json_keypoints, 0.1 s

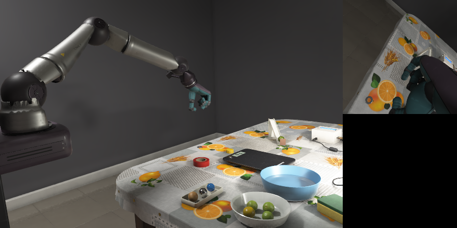R 768 7 918, 0 0 -100, 100 -5 0, 21, tips 16 22 106, 17 72 108, 6 44 75, -10 40 66, -22 39 59. Camera -173 -883 1151, 65 74 -18, 74 -67 -6
{"arm": {"points": [768.0, 6.3, 1038.5, 747.5, 7.5, 918.4, 788.7, 5.6, 918.5], "thumb": [16.5, 21.7, 106.3], "index": [17.0, 72.2, 107.5], "middle": [6.2, 43.6, 74.6], "ring": [-9.8, 40.1, 65.8], "little": [-21.6, 39.1, 59.3]}}

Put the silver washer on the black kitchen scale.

{"arm": {"points": [768.1, 6.0, 1033.6, 747.6, 7.2, 913.6, 788.9, 5.3, 913.6], "thumb": [16.3, 21.9, 106.3], "index": [17.0, 72.4, 107.6], "middle": [6.2, 43.6, 74.7], "ring": [-9.8, 40.1, 65.6], "little": [-21.2, 39.1, 59.1]}}
